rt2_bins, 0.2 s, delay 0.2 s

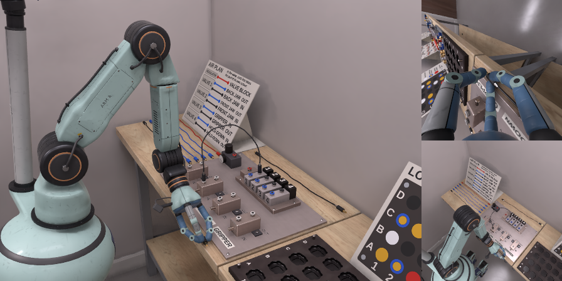R 229 -253 10, -8 -77 -63, 41 55 -73, 13, tips 0 -20 147, 4 1 145, -18 7 150. Camera -279 -1015 755, 53 73 -44, 81 -59 -2

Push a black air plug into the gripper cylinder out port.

0 129 129 132 128 128 128 254 128 128 128 128 128 128 128 128 128
